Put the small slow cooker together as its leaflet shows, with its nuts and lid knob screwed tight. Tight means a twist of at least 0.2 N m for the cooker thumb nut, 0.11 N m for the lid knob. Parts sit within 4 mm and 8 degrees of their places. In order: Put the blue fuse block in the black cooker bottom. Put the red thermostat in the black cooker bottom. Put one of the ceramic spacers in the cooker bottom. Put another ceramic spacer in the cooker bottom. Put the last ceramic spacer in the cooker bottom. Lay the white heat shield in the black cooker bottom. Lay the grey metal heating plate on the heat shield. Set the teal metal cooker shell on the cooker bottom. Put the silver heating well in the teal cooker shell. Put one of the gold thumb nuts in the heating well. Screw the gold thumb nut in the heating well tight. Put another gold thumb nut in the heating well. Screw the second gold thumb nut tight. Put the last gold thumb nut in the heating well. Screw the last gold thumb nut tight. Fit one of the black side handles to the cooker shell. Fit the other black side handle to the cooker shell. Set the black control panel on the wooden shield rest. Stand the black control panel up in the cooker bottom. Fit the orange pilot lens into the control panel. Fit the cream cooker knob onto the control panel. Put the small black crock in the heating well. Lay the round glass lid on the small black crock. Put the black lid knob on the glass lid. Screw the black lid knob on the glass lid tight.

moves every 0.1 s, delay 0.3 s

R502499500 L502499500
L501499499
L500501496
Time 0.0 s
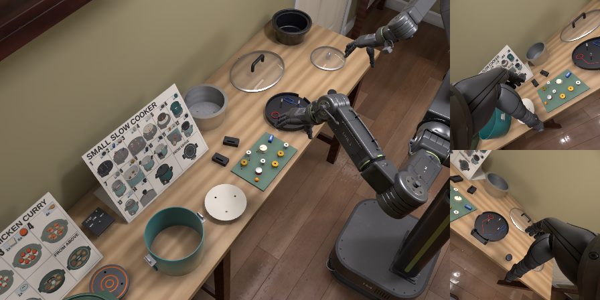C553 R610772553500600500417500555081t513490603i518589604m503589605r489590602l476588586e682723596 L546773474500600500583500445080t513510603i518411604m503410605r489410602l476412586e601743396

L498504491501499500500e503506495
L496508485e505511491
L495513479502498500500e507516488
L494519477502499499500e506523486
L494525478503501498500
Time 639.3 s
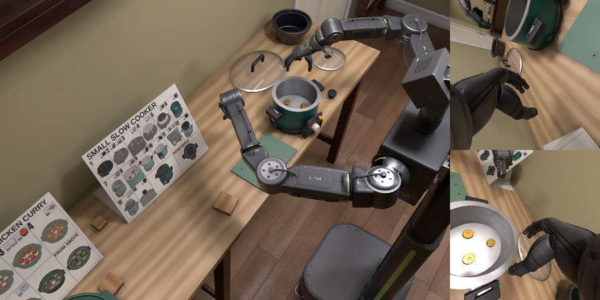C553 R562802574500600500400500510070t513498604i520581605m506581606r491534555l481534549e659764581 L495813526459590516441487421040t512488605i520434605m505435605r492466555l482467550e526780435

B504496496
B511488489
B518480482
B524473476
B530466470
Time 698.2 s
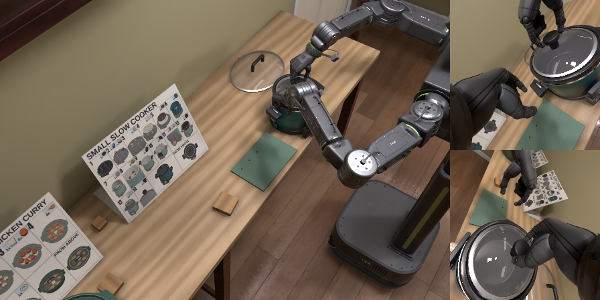C553 R559799555500600501409500458025t514513605i512564605m505537558r491535552l482534546e644759605 L543802522500600500549500413022t513485605i513437605m505464562r492466555l482467550e588772436

Rt492510499i507491499
Rt503513500i498488498
Rt511516499i492484496
Rt515512500i492487496
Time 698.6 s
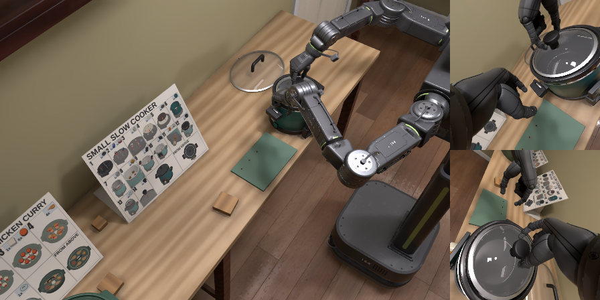C553 R559799555500600501409500458018t496518605i529560605m505537558r491535552l482534546e644759605 L543802522500600500549500413022t513485605i513437605m505464562r492466555l482467550e588772436

hold
Rt514511499i492488496
Rt514512498i492488496
Rt514513497i491488495
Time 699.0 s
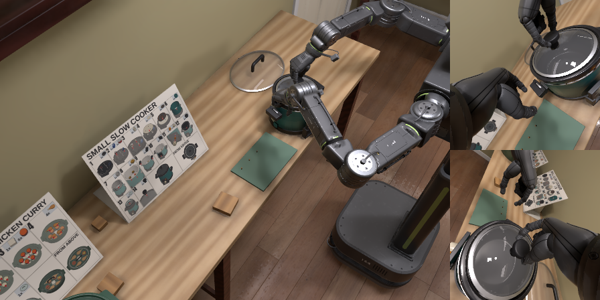C553 R559799555500600501409500458011t498522605i528554605m505537558r491535552l482534546e644759605 L543802522500600500549500413022t513485605i513437605m505464562r492466555l482467550e588772436

Rt515515496i492487495
Rt514516496i493486495
Rt513517495i494485495
Rt511518495
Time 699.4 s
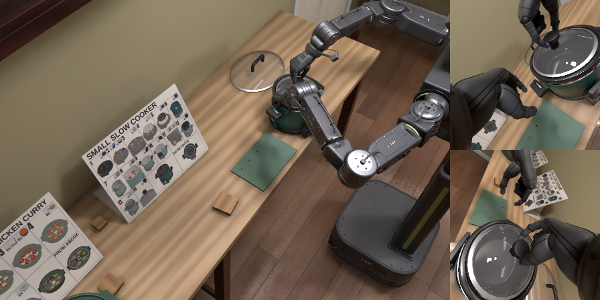C553 R559799555500600501409500458017t503518605i522558605m505537558r491535552l482534546e644759605 L543802522500600500549500413022t513485605i513437605m505464562r492466555l482467550e588772436

Rt505501499i496501500
Rt502499499i498503500
Rt501497500i499505500
Rt498497500i501503500
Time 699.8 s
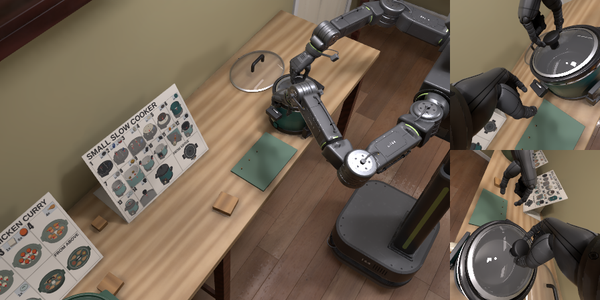C553 R559799555500600501409500458020t513516605i513560605m505537558r491535552l482534546e644759605 L543802522500600500549500413022t513485605i513437605m505464562r492466555l482467550e588772436

Rt492499500i508501500
Rt485503500i515497500
Rt483507500i517493500
Rt489509500i511492500
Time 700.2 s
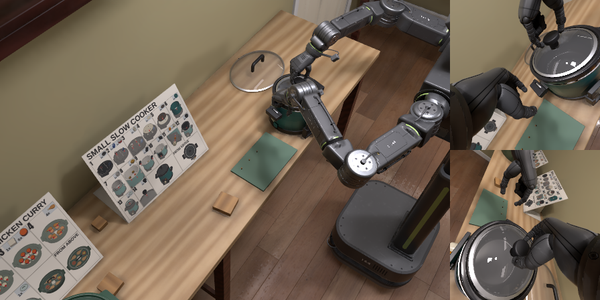C553 R559799555500600501409500458026t513513605i512565605m505537558r491535552l482534546e644759605 L543802522500600500549500413022t513485605i513437605m505464562r492466555l482467550e588772436

Rt499512500i502489499
Rt508516500i493486497
Rt512517499i491484496
Rt514511500i492488496
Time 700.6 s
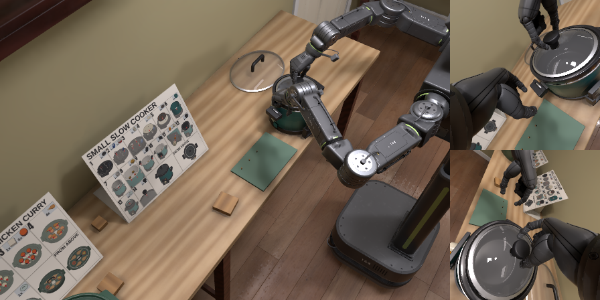C553 R559799555500600501409500458016t495519605i530558605m505537558r491535552l482534546e644759605 L543802522500600500549500413022t513485605i513437605m505464562r492466555l482467550e588772436

Rt514511499i492488496
Rt514511498i491488495
Rt514513497
Rt514514497i492487495
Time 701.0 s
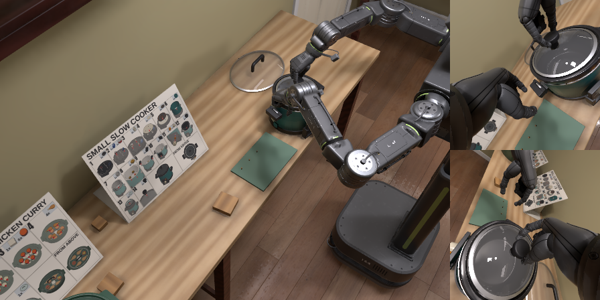C553 R559799555500600501409500458011t498522605i528554605m505537558r491535552l482534546e644759605 L543802522500600500549500413022t513485605i513437605m505464562r492466555l482467550e588772436

Rt514516496i492487495
Rt513517495
Rt512518495i495485495
Ri498484496
